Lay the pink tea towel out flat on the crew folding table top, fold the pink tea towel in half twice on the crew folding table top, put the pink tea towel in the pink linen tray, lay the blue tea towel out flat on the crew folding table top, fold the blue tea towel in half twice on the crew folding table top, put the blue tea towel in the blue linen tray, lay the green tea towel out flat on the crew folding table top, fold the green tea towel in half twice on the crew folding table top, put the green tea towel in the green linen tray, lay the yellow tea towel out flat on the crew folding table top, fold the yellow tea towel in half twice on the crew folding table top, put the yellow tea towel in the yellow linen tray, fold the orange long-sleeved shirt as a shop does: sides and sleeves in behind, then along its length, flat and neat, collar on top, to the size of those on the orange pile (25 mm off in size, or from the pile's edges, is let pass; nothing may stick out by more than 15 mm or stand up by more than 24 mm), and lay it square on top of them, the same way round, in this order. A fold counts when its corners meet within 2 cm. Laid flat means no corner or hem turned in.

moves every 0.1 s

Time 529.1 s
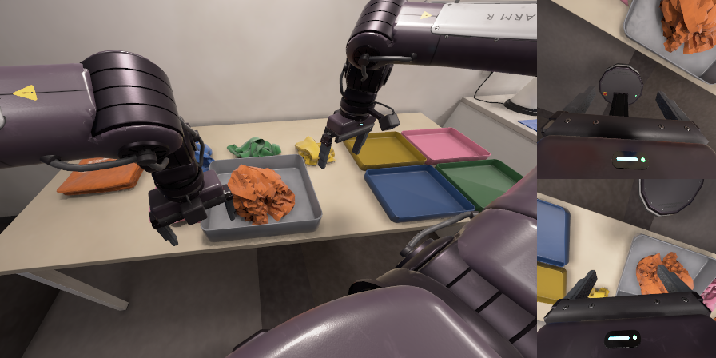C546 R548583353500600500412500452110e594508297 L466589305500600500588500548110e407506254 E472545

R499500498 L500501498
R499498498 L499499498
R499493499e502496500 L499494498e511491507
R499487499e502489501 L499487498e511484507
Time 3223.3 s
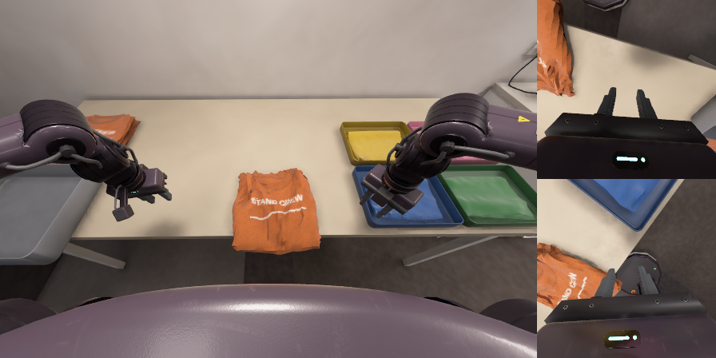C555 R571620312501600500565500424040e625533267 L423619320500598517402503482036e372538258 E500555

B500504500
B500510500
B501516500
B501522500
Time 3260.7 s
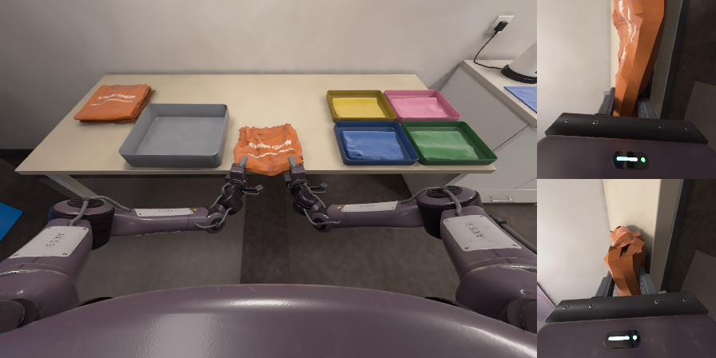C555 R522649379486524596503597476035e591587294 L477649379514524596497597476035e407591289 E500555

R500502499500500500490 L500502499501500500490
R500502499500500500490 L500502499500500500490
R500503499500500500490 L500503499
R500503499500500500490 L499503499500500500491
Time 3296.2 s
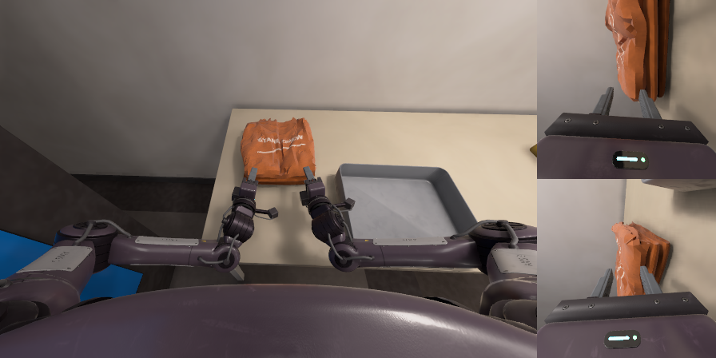C555 R534632352491528596521594474049e610588275 L487633352512527596478595476046e406599280 E500555

R503482504491500485500 L494482504492503515500
R503483504491500485500 L494482503491503515500
R503483503491500485500 L494483503491503515500
R501486504491499486497 L495485504492504515500
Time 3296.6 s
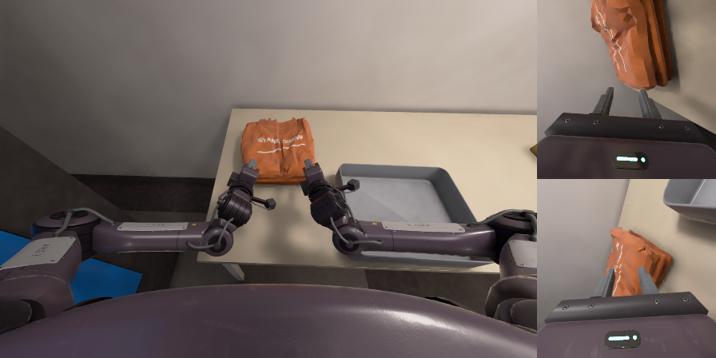C555 R535624354499542591542583462042e612582277 L484625354508542590456583465046e401592282 E500555

R501488506492496487507 L497488506493506514500
R500492507493493488500e508511476 L499491508493507512500
R501496508493492490500e502523473 L499495509493508510500
R501499509493491491497 L499497509494510510500
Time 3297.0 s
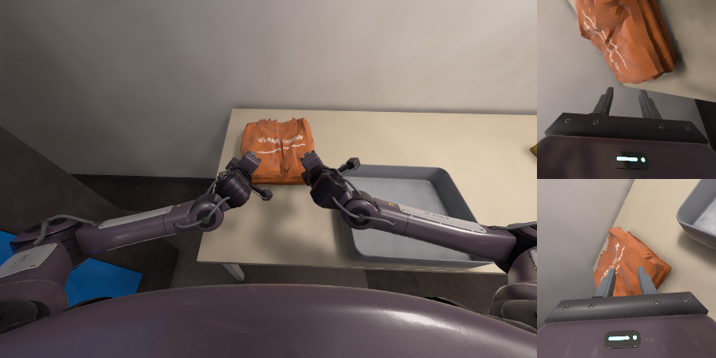C555 R535620359501552585559569458039e615585270 L483620358507553585438569463046e398595276 E500555

R502499510492490490500 L499499510493511511500
R501500511492489489505 L499498511493511511505
R503500513492489489500 L497498512493511511500
R503498514492489489500 L497498512493511512500
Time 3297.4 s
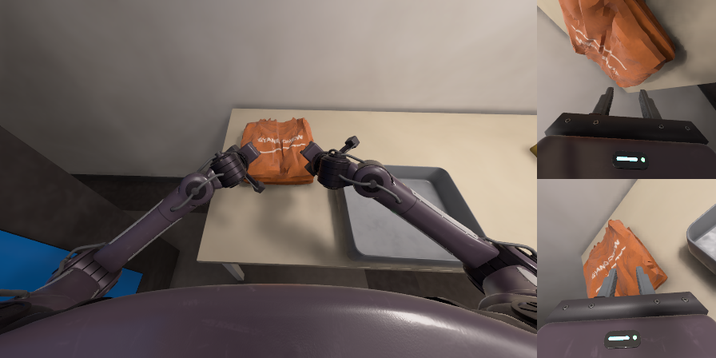C555 R536619364497562579575554461034e607597267 L483619363511563577422553468046e410610266 E500555

R502498513491489488500 L497498512492511512500
R502497512491489488497 L498497512492511511505
R502497513492490489500 L498498512493511511500
R501497512492490489500 L498497511494511511500
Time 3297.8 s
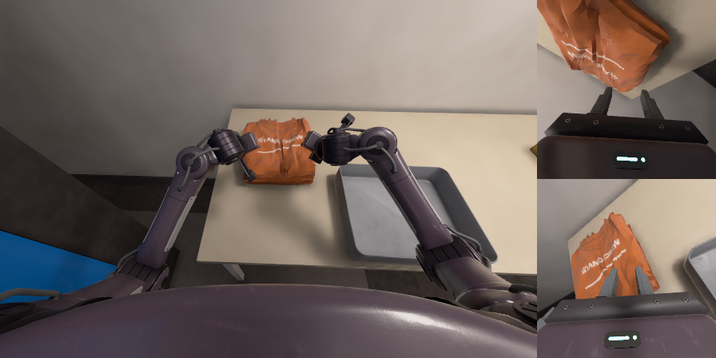C555 R538617370496572570588535469031e592605275 L482618369511573567409535477051e432617267 E500555

R500498509494491491500 L498497509495508509500
R497497507496492494500e491486524 L499498507496506507500
R492495507497493494500e516461531 L499498505496506506503
R500498506495494493497e533439533 L498497505496506506500
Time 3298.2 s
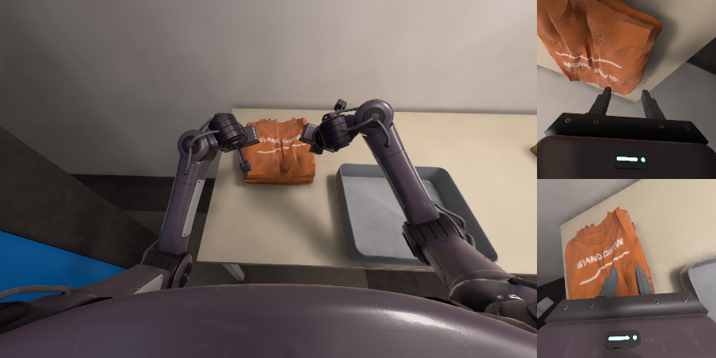C555 R535615374495577564595523479031e589597286 L481617372510579560404522486054e444616272 E500555

R510502508493494491507e523444529 L497498508495508509495
R509501510492492491505e506456526 L497498511493510511500
R504498511492490490500e497460524 L498497511493510510500
R503497511493491491500e494463520 L498496510494509509506
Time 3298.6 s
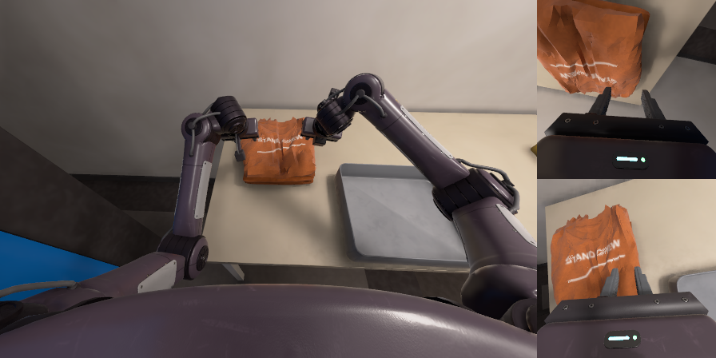C555 R539615378500584555599507489028e595576297 L480616377506586551400508498049e453611279 E500555

R501497507495493493500e494473514 L497497506496506507500
R500498503497496496500e495485509 L498499502498503504500
L499500500499502502500
R500500499
